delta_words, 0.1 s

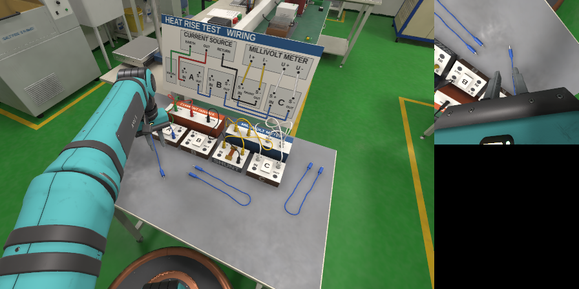R -194 543 458, 7 99 -11, -88 1 -48, 26. Camera 1484, 1 76 65, 100 -2 0

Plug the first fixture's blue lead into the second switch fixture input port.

R left 12 down 59 near 5 tipnear 14 cw 2 tipright 7
